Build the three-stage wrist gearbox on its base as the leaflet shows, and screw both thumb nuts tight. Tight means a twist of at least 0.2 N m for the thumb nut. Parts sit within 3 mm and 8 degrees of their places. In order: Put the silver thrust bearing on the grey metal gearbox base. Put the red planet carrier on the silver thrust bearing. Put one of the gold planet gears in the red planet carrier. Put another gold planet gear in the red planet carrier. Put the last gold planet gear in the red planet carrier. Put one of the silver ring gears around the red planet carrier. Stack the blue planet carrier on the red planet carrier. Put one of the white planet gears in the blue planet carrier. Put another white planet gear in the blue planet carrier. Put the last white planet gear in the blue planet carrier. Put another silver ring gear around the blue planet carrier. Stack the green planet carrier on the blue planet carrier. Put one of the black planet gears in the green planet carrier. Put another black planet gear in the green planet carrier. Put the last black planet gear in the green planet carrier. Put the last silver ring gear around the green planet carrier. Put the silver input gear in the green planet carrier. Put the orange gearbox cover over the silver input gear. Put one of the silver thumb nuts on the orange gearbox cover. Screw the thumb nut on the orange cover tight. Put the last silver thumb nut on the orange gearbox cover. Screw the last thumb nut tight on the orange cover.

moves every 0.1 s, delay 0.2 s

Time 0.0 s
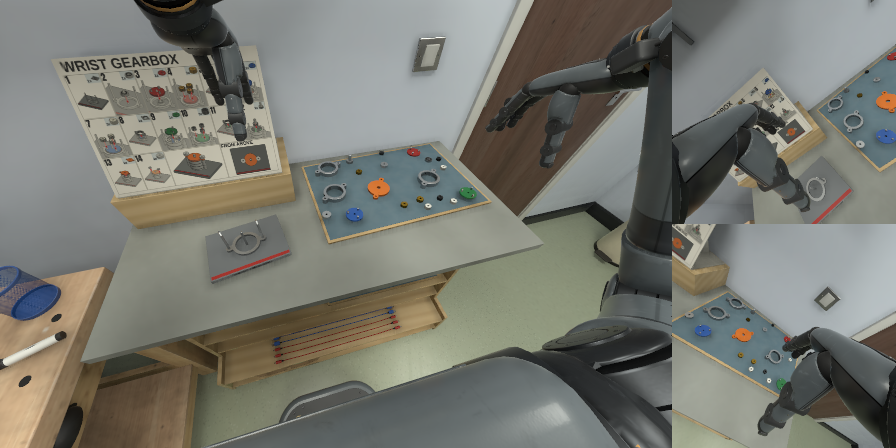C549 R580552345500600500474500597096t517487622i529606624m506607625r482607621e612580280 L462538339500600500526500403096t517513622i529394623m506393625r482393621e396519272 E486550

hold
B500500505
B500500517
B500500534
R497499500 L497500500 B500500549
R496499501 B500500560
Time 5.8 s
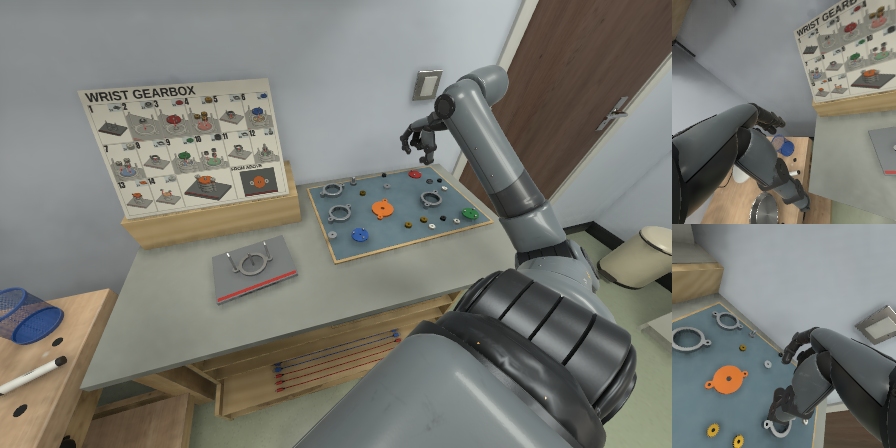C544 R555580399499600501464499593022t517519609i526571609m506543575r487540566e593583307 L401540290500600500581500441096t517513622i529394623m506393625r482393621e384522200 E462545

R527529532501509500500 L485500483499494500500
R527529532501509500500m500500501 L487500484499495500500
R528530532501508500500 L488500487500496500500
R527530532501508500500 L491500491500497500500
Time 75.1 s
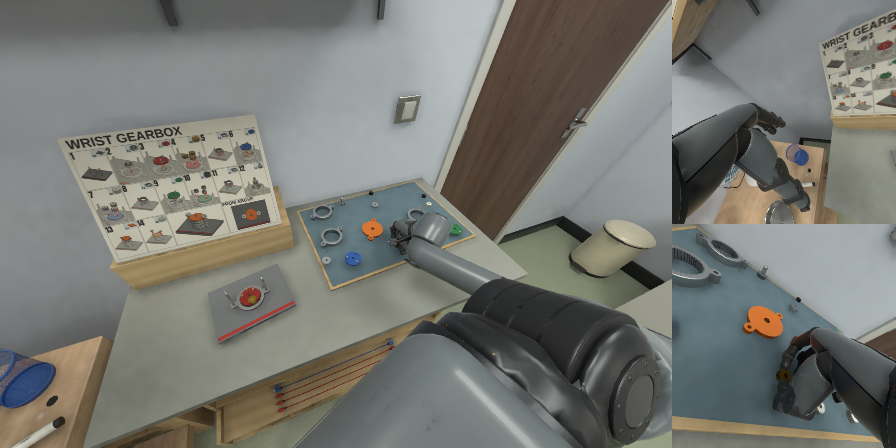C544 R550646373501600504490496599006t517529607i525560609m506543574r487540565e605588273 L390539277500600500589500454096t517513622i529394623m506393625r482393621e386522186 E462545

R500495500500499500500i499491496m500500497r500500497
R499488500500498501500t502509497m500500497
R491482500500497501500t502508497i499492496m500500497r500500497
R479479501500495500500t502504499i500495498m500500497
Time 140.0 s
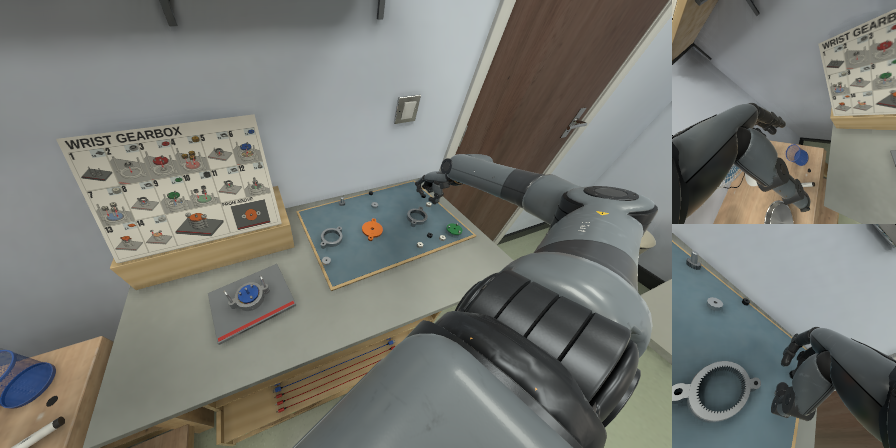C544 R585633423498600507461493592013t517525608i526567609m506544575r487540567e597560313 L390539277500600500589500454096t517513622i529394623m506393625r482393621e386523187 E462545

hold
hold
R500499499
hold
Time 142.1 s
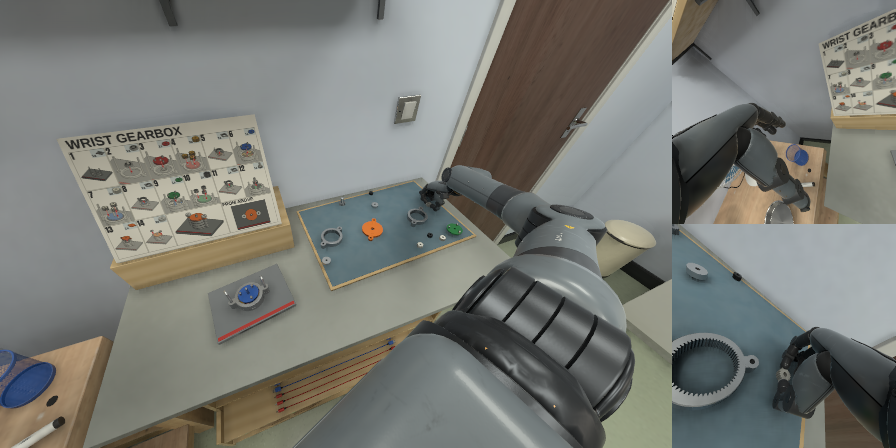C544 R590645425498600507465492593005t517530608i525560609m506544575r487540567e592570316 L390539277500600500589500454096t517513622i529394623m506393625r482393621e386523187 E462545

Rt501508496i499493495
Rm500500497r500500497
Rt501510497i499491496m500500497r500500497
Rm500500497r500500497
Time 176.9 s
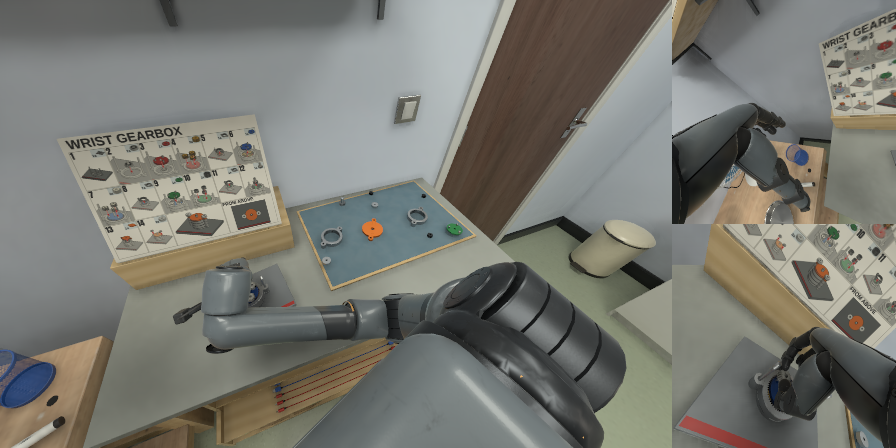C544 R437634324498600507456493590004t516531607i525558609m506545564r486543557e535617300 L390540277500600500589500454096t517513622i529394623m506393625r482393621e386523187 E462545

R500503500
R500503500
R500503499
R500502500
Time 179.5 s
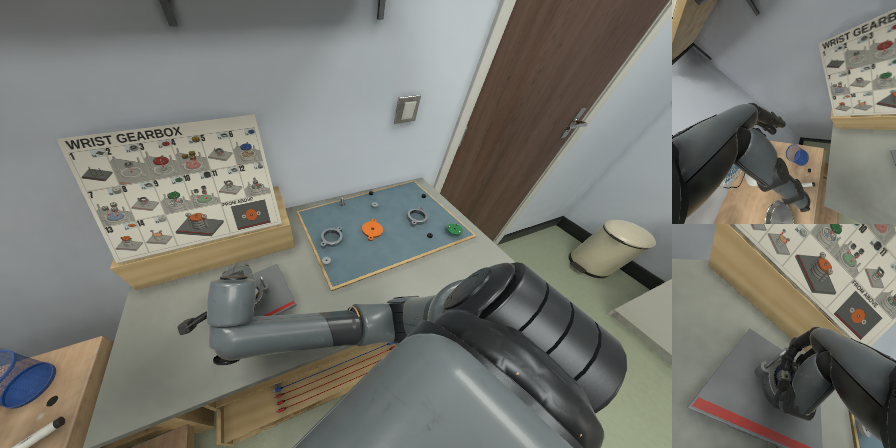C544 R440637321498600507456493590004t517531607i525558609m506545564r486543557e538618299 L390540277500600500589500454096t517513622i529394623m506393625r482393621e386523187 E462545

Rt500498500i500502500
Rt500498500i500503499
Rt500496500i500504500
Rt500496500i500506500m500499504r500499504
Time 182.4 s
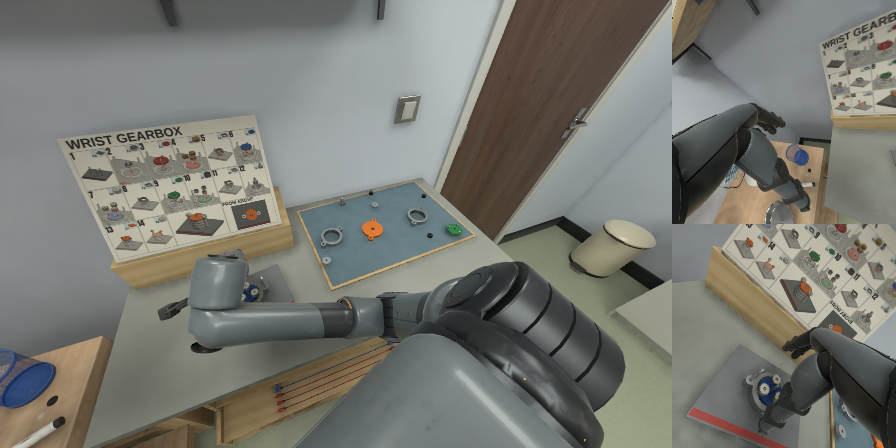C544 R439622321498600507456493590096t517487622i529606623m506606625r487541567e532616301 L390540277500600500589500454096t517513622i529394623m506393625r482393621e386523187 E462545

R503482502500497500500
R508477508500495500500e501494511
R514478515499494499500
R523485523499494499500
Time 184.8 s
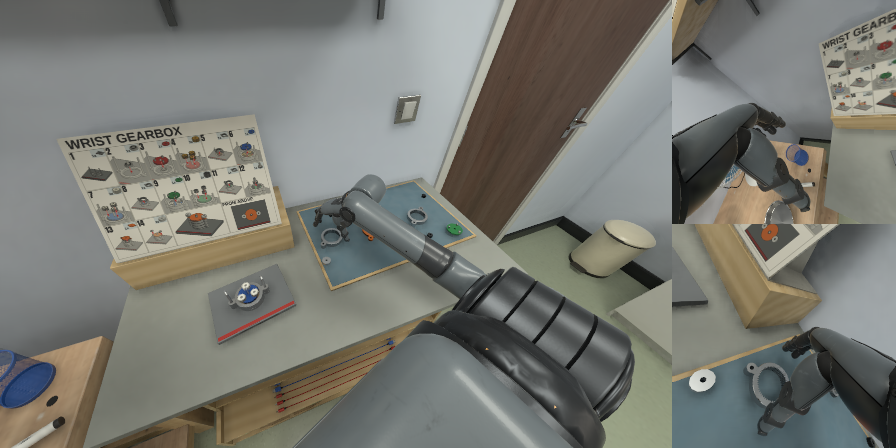C544 R495634380500600503419498559096t517487622i529606624m506607625r487541567e577604302 L390540277500600500589500454096t517513622i529394623m506393625r482393621e386523187 E462545

R499509500t500505502i500496501m500495500
R499517500t500506502
R500519500t500506502i500496501m500495500
R500516499t500501500m500499500
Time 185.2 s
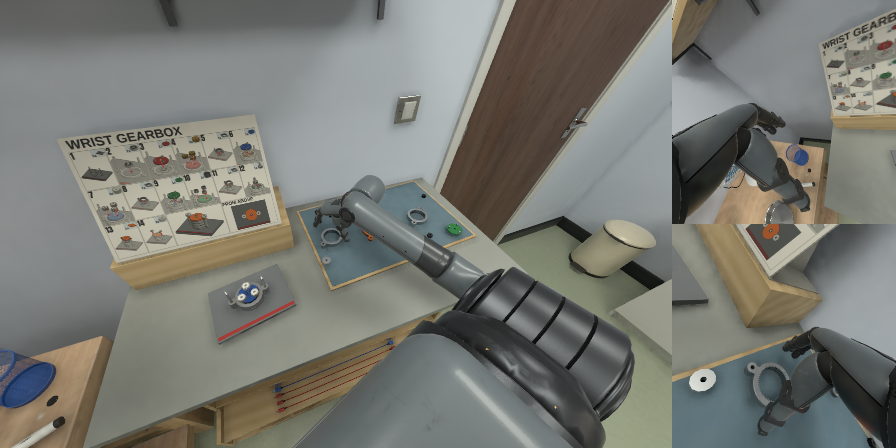C544 R495636380500600503419498559096t517488622i529605624m506606625r487541567e577604302 L390540277500600500589500454096t517513622i529394623m506393625r482393621e386523187 E462545

R500509499t500504501i500496501m500498500r500500499
R500503500t499499500i500498500m500498500r500499500
Rt499503501
Rt500509502i500497501m500496501r500500498
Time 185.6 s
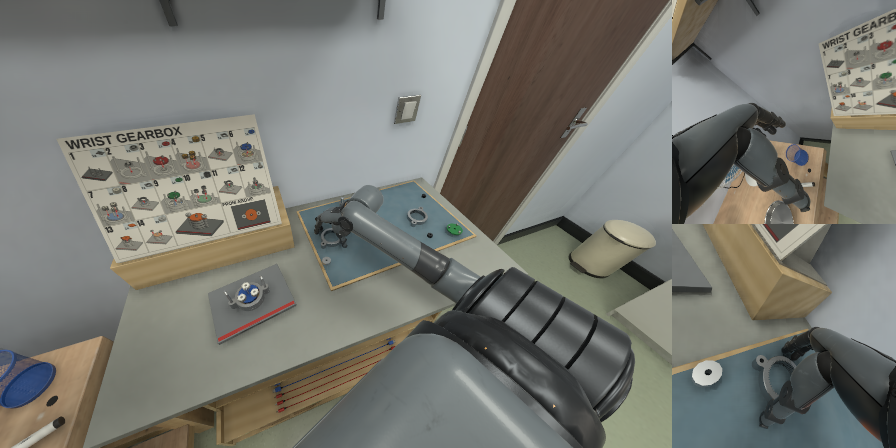C544 R495642379500600503419498559091t517493624i529601625m506602625r487541567e577606301 L390540277500600500589500454096t517513622i529394623m506393625r482393621e386523187 E462545

Rt500516502i500494501m500493500r500500497
Rt501525502i499489502m500488500
Rt501527500i499488501m500487499r500500497
Rt501525498i499489500m500490499r500500497
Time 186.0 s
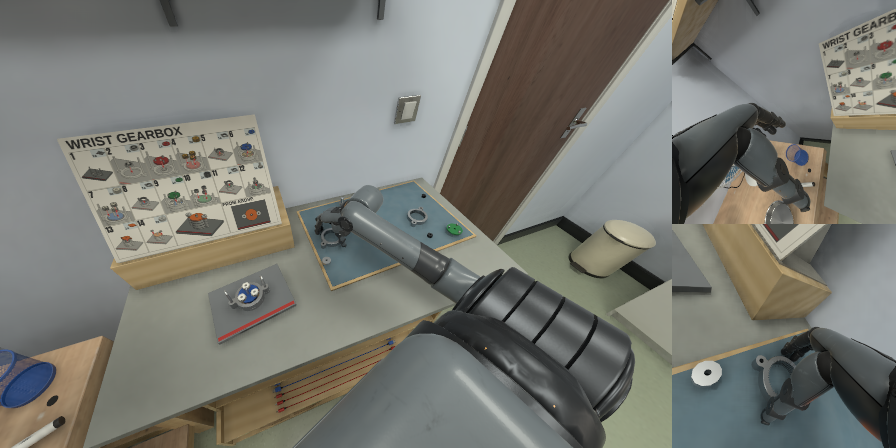C544 R495642380500600503419498559081t517499625i528597626m506598625r487540565e577606301 L390540278500600500589500454096t517513622i529394623m506393625r482393621e386523187 E462545

Rt501521497i499490499m500491499
Rt502521497m500490499r500500497
Rt502523497i499489500m500489500
R500501501t502525496i499488499m500488499r500501497
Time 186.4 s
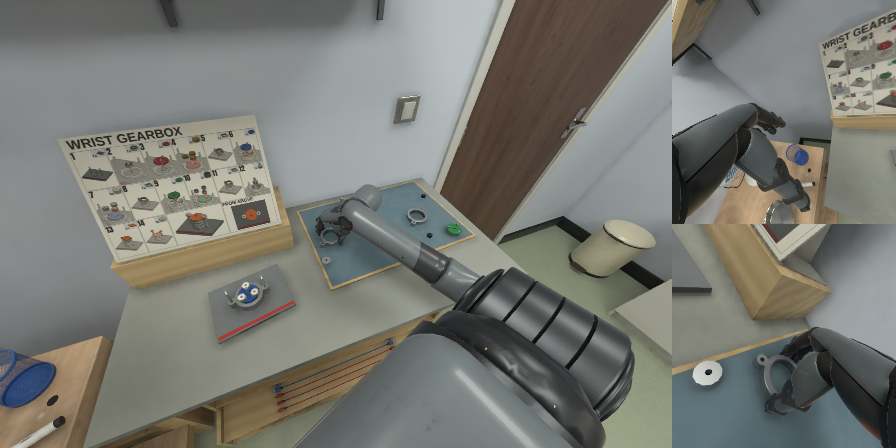C544 R495642380500600503420499559065t516509625i527589626m506591624r487540561e576606301 L390540278500600500589500454096t517513622i529394623m506393625r482393621e385523187 E462545

R500495500
R499486499t502526496i499487499m500487498r500501498
R494479494500502501500
R486476486500504501500
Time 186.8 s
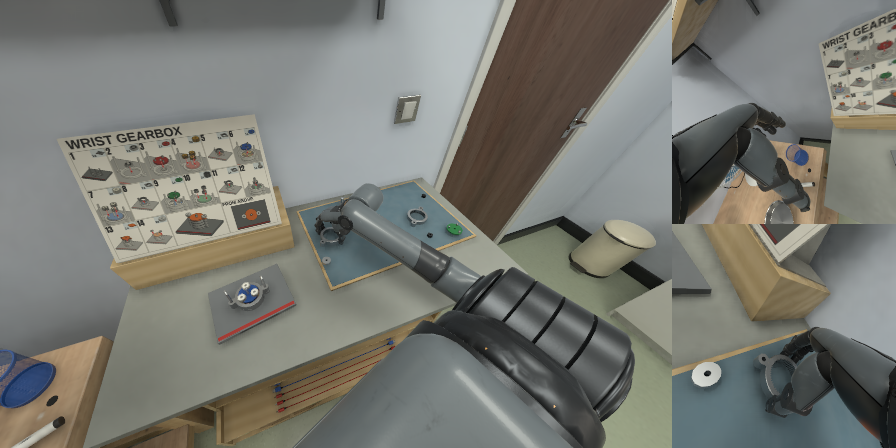C545 R495640379500600503420499559064t516509624i527589625m506590625r487541558e577605301 L390540277500600500589500454096t517513622i529394623m506393625r482393621e386523187 E462545

R478477477500505500500r500501499
R471480471500506499500
R468483468500506500500
R467486467500506500500
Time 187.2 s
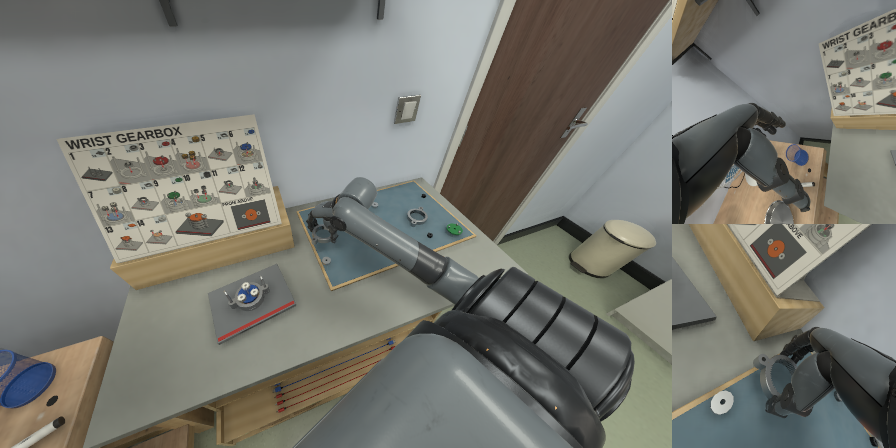C544 R488631372500600503423498564064t516509624i527588625m506590624r487542557e575606302 L390539277500600500589500454096t517513622i529394623m506393625r482393621e385523187 E462545

R467487466500506500500
R467487466500506500500
R466488466500506500500
R466488466500506500500
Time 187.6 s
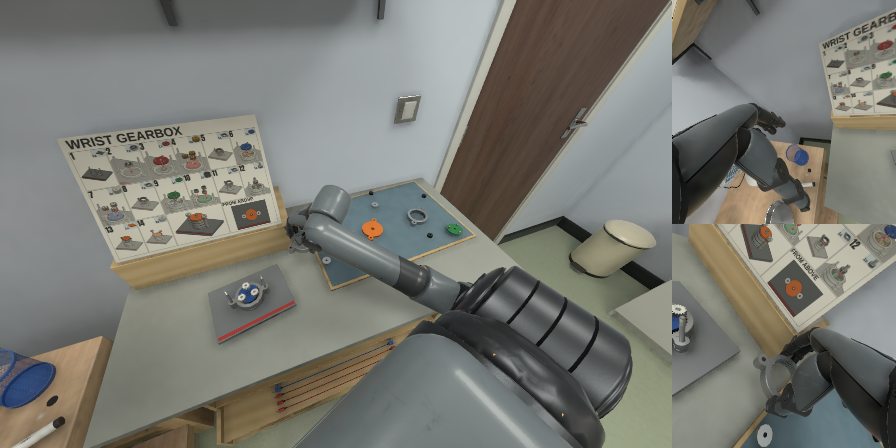C544 R473625357500600503430498571064t516509624i527588625m506590624r487542556e567610302 L390540277500600500589500454096t517513622i529394623m506393625r482393621e386523187 E462545

R467488466500506500500
R467488467500506500500
R467488467499506500500
R467490467499506500500
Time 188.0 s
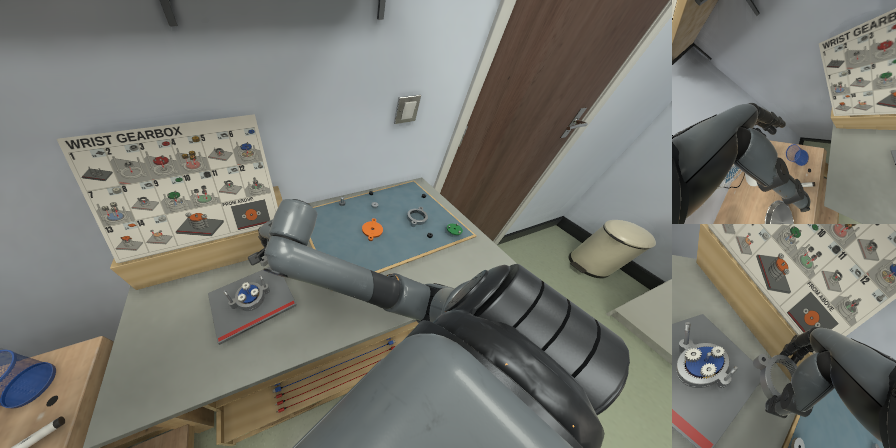C544 R459619342501600503437498578064t516509624i527588625m506590624r487542556e554614303 L390540277500600500589500454096t517513622i529394623m506393625r482393621e386523187 E462545

R470495469500505499500
R475500474500505500500
R483507482499505500500
R491511490499504500500t503526497r500501500
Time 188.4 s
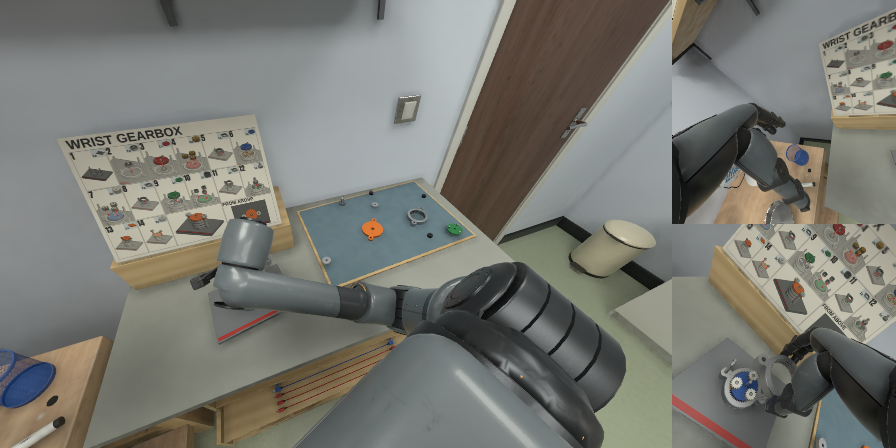C544 R446616328502600503444498583064t516509624i527588625m506589624r487542556e538615304 L390540277500600500589500454096t517513622i529394623m506393625r482393621e386523187 E462545

R497508496500502500500
hold
hold
hold
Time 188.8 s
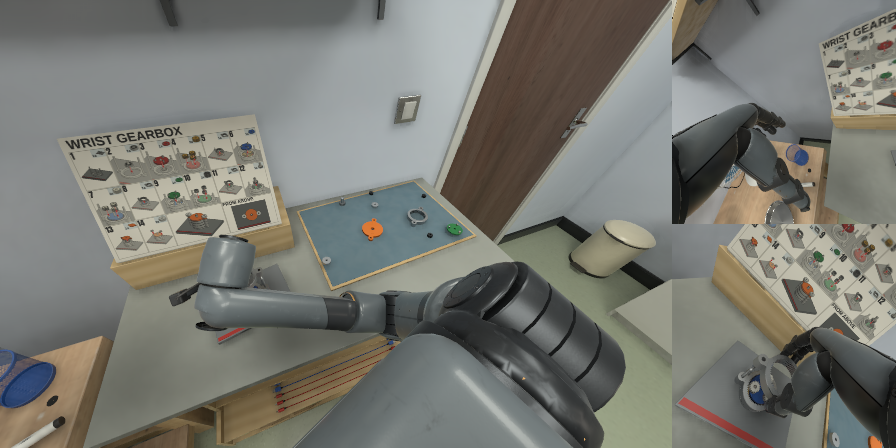C544 R442620324502600503449498586064t516509624i527588625m506589624r486543556e533616301 L390540277500600500589500454096t517513622i529394623m506393625r482393621e386523187 E462545

hold
R500502500
R500504500
R500503500
R500502500500501500500
R500502499500502500500
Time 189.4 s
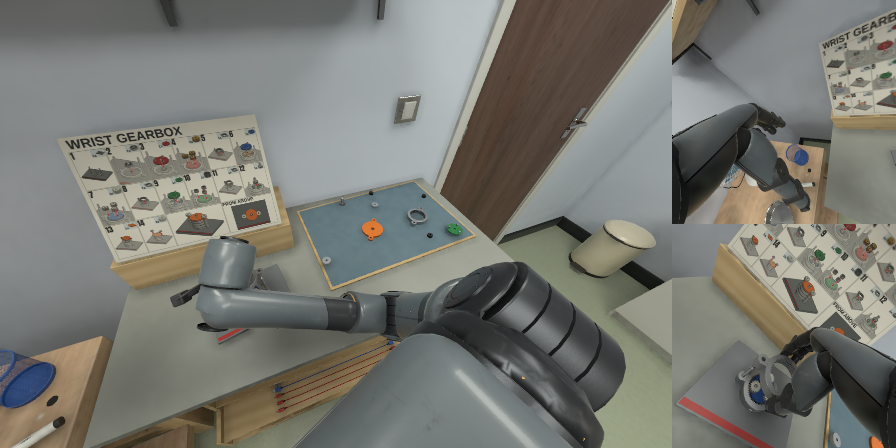C544 R442621324502600503449498586064t517509624i527588625m506589624r486543556e533616301 L390540277500600500589500454096t517513622i529394623m506393625r482393621e386523187 E462545

R500501499500502500500
R500500500500499500500
R500500500500496500500
R501500500500498501500
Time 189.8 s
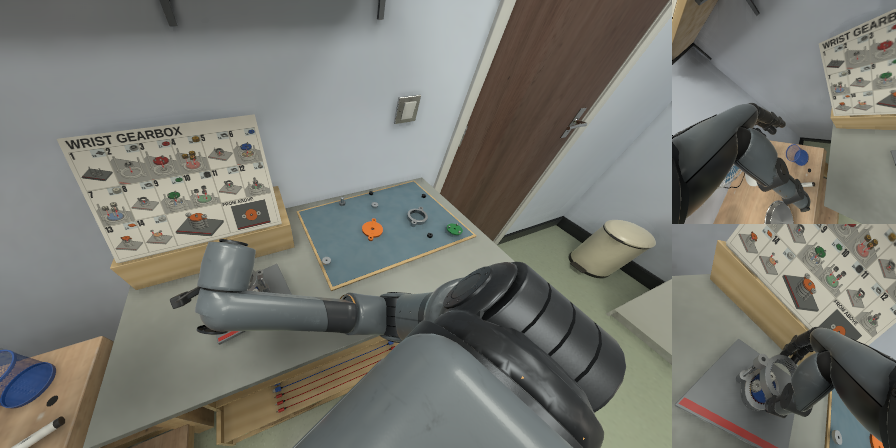C544 R442622324502600503450498587064t517509624i527588625m506589624r486543556e533617300 L390540277500600500589500454096t517513622i529394623m506393625r482393621e386523187 E462545

R501501501500501501500
hold
R499502500
hold
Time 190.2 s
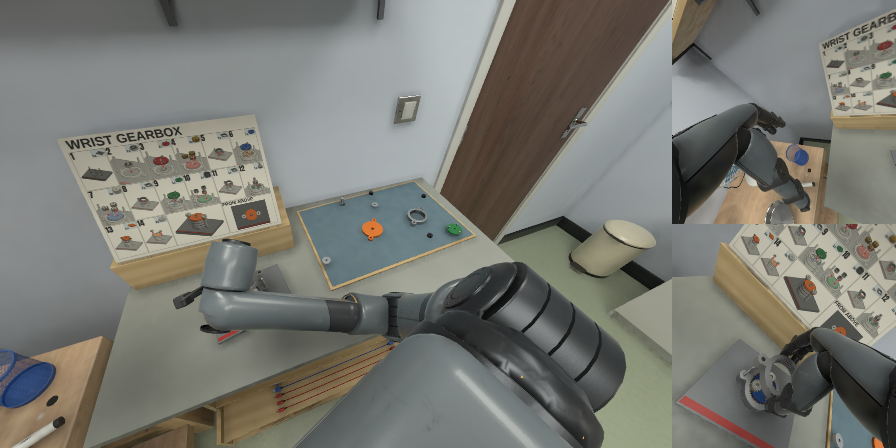C544 R442622324501600503449498586064t517508624i527588625m506589624r486543556e534617301 L390539277500600500589500454096t517513622i529394623m506393625r482393621e385523187 E462545

hold
hold
R500500500
R500502500
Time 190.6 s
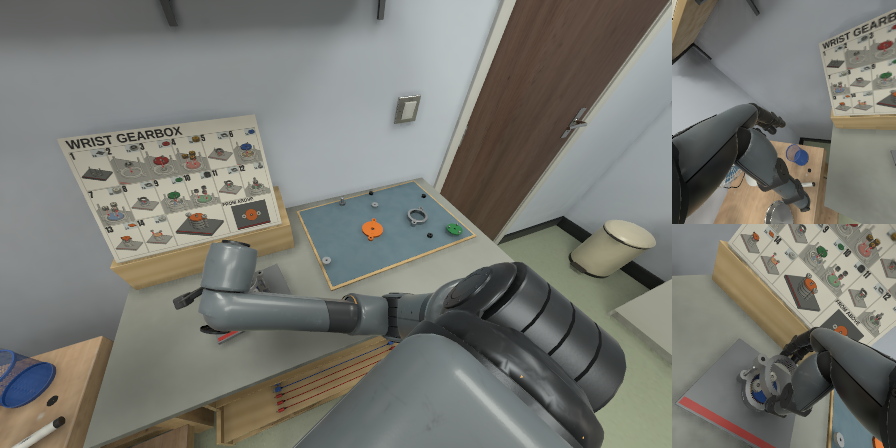C544 R442623324501600503449498586064t517508624i527588625m506589624r486543556e534617300 L390540277500600500589500454096t517513622i529394623m506393625r482393621e386523187 E462545

R500504500
R500505500
R500504500
R500502501
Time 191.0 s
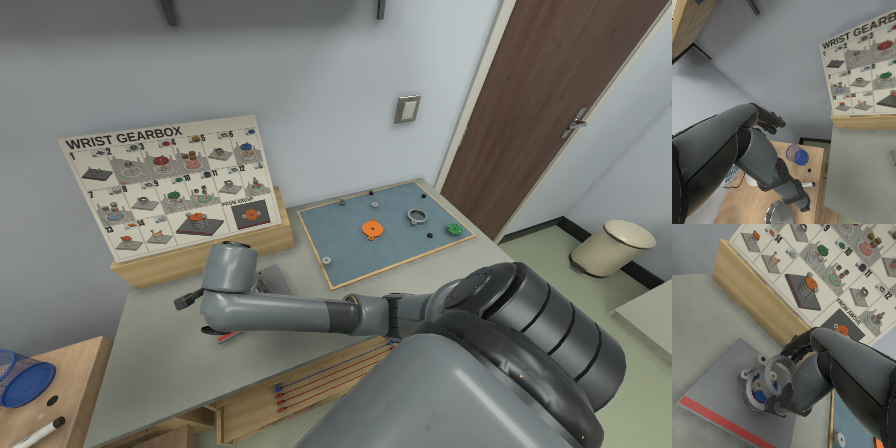C544 R442623324501600503449498586064t517508624i527588625m506589624r486543556e535617300 L390540277500600500589500454096t517513622i529394623m506393625r482393621e386523187 E462545

R500501501
R501501501500501500500
R501501500
R501501499
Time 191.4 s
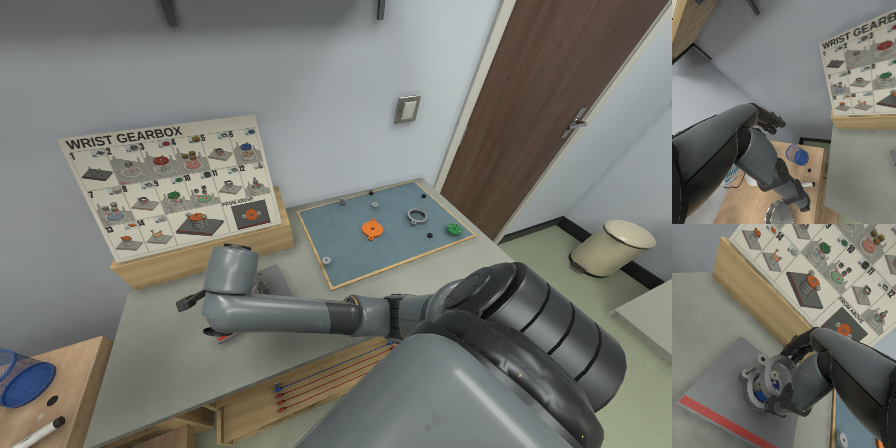C544 R442625324501600503449498586064t517508624i527588625m506589624r486543556e535617300 L390540278500600500589500454096t517513622i529394623m506393625r482393621e386523187 E462545

R500501499500499500500
R499500500500498500500
R499501500t501527496i500488500
R499503500
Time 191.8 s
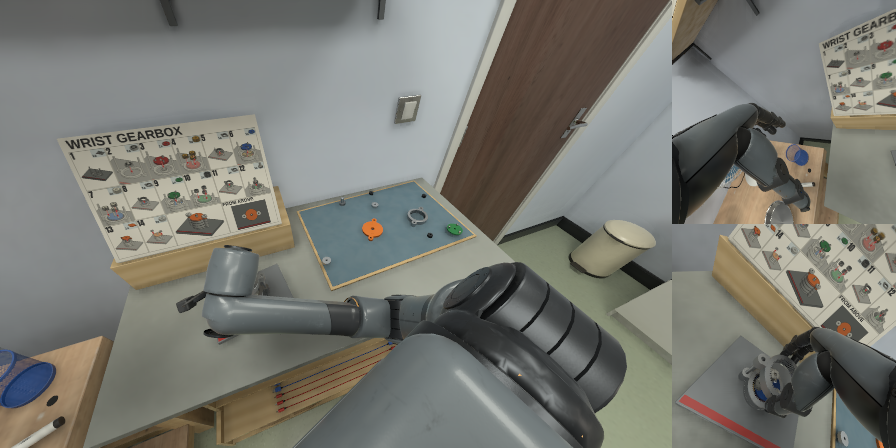C544 R442625324501600503449498586064t517508624i527588625m506589624r486543556e536617299 L390540277500600500589500454096t517513622i529394623m506393625r482393621e386523187 E462545

R500505500
R500505500
R500505501
R500506501
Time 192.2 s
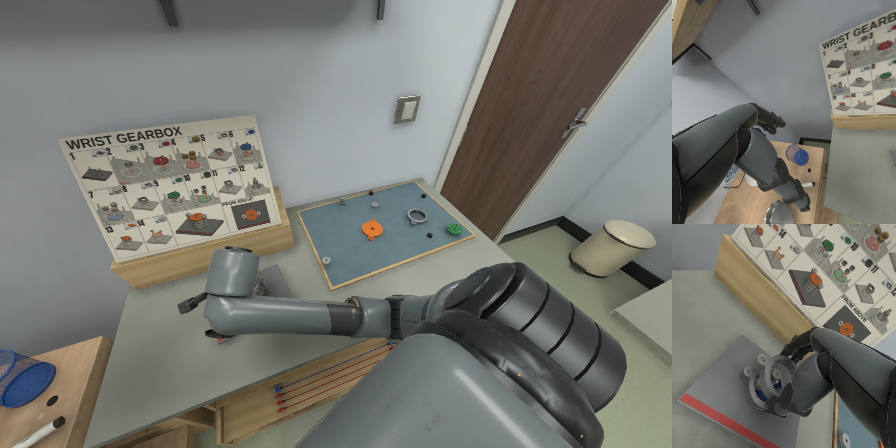C544 R442627324501600503448498586064t517508624i527588625m506589624r486543556e536617300 L390540278500600500589500454096t517513622i529394623m506393625r482393621e386523187 E462545

R500506500
R500505500
R500505501500500500500
R500505501
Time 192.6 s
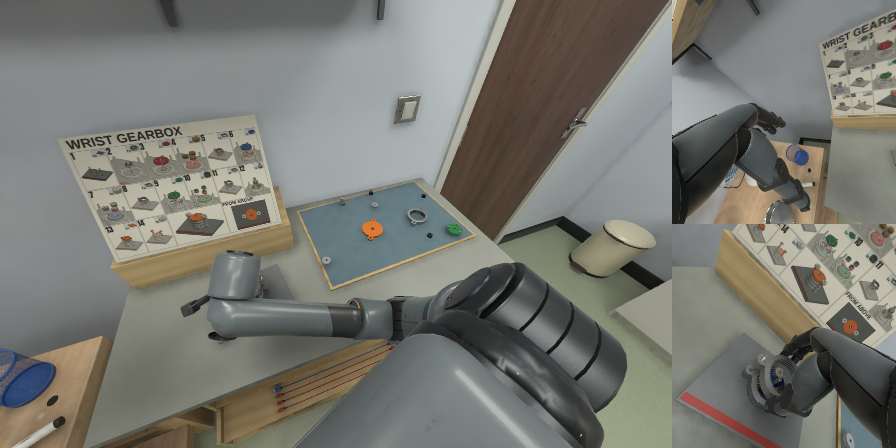C544 R442629324501600503448498586064t517508624i527588625m506589624r486543556e537618299 L390540278500600500589500454096t517513622i529394623m506393625r482393621e386523187 E462545

R500505500
R501505501
R501505501500500500500
R500505501
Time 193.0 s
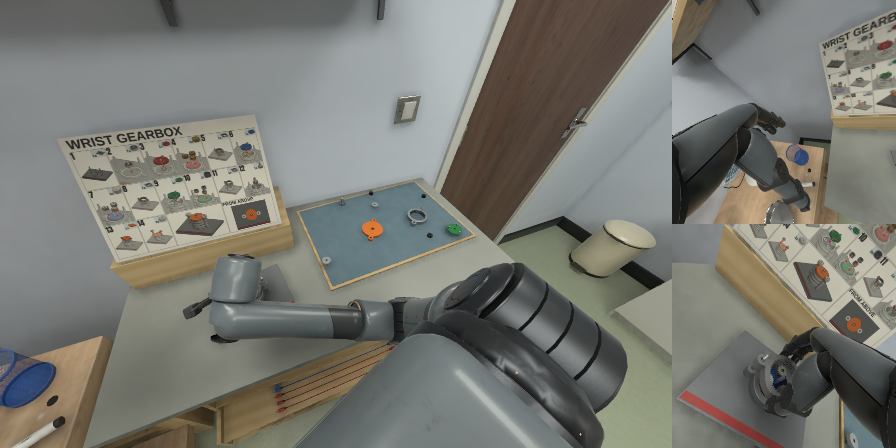C544 R442631324501600503449498586064t517508624i527588625m506589624r486543556e538618298 L390540278500600500589500454096t517513622i529394623m506393625r482393621e386523187 E462545

R500506501
R501506500
R501504500
R500502501500500500500
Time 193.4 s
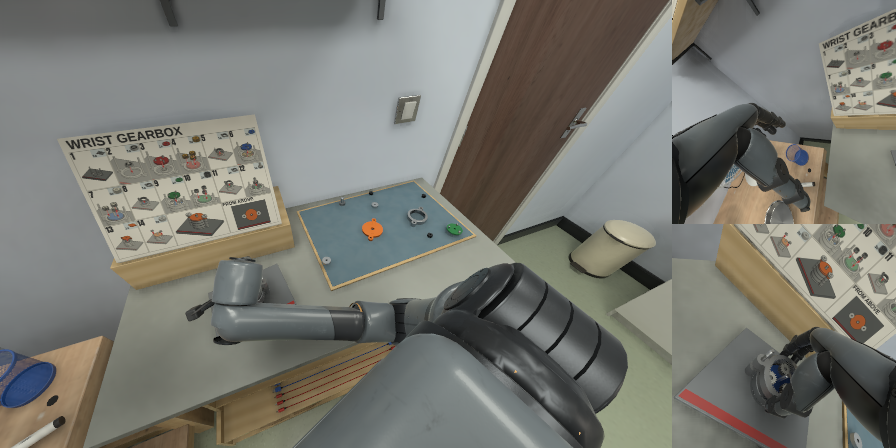C544 R442634324501600503449498586064t517508624i527588625m506589624r486543556e539618298 L390540278500600500589500454096t517513622i529394623m506393625r482393621e386523187 E462545

hold
hold
Rt500520498i500491500m500491498
Rt500507500i500497500m500497500
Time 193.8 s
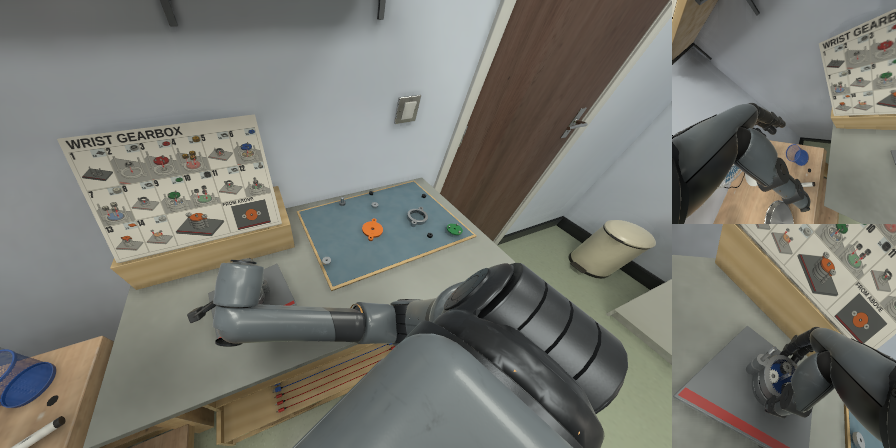C544 R442635324502600503449498586064t517508624i527588625m506589624r486543556e539618298 L390540278500600500589500454096t517513622i529394623m506393625r482393621e386523187 E462545

Rt500499500i500501500m500501500
Rt500499500
Rt500499500i500502500m500502500
Rt500499500i500503500m500503500
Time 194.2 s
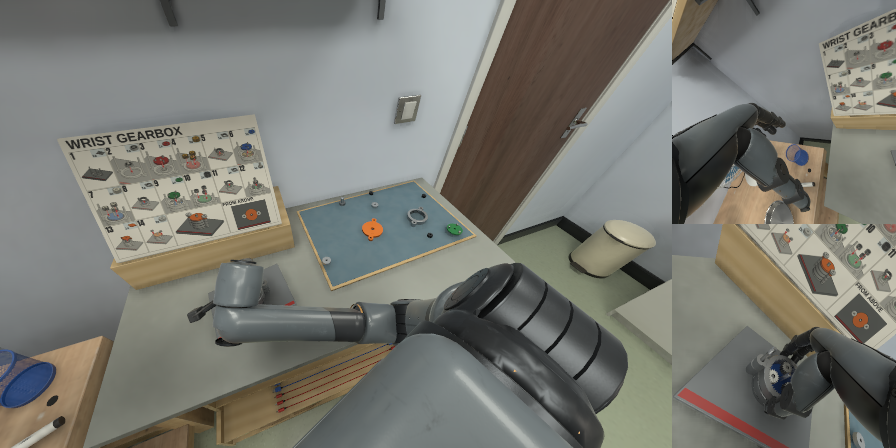C544 R442635324501600503449498586067t517506624i527589625m506590624r486543556e539618298 L390540277500600500589500454096t517513622i529394623m506393625r482393621e386523187 E462545

Rt500493500i501506500m500506500r500499502
Rt500490500i501507500m500506501r500499505
Rt500492500i500504500m500503501r500499505
Rt500497500r500499505
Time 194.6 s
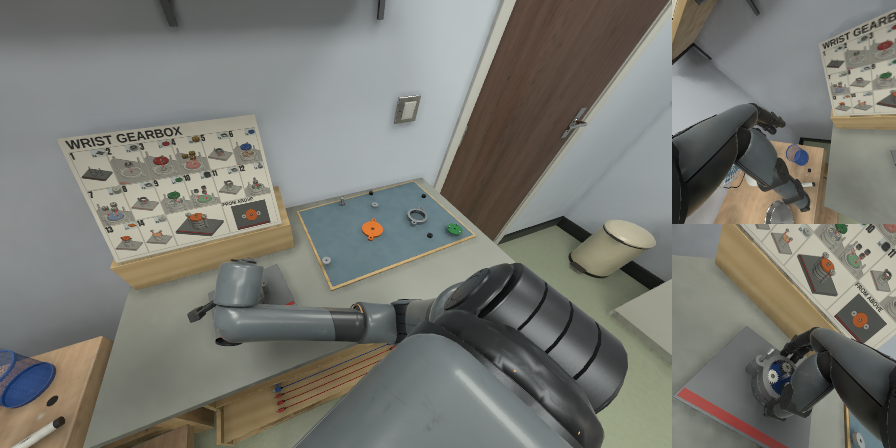C544 R442635324501600503449498586076t517502624i528594625m506595624r486543557e539618298 L390540277500600500589500454096t517513622i529394623m506393625r482393621e386523187 E462545

R500498500r500499505
R500488500r500499504
R500477499r500499503e492497507
R500469499e488495509
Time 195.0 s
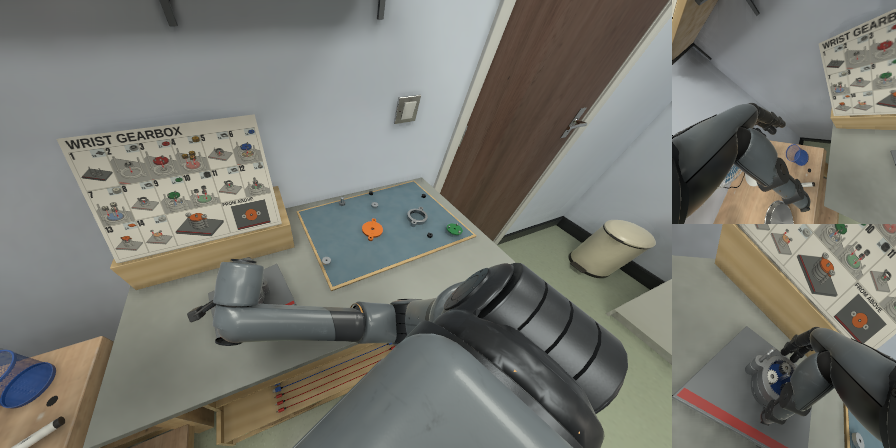C544 R442634324502600503449498586083t517496624i528597625m506596625r487541564e539618298 L390540277500600500589500454096t517513622i529394623m506393625r482393621e386523187 E462545

R501467501500501500500
R506472506500503500500r500500501
R512479513500505500500
R522487523500506500500
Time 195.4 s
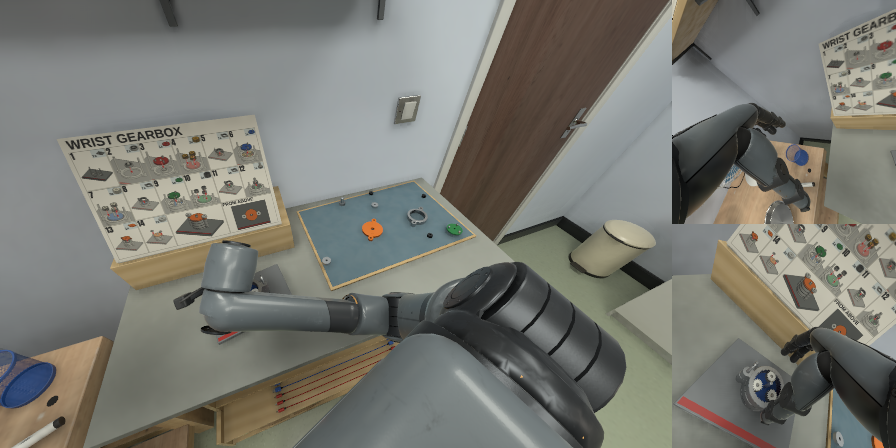C544 R442621324501600503450498586083t517497624i528597625m506596625r487540566e534617301 L390540278500600500589500454096t517513622i529394623m506393625r482393621e386523187 E462545

R531493532500507500500
R535499536500507499500
R536502537500507500500e526498503
R536503537500507500500e527497502
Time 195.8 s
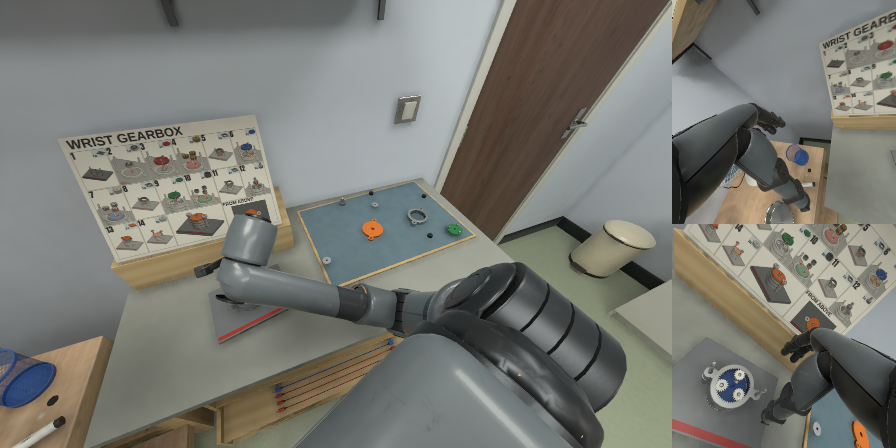C544 R453616336501600503458498591083t517497624i528597625m506596625r487540567e538616302 L390540277500600500589500454096t517513622i529394623m506393625r482393621e386523187 E462545

R536503536500507500500e525497501
R536504537501508500500
R536504537501508499500
R536504537500508499500
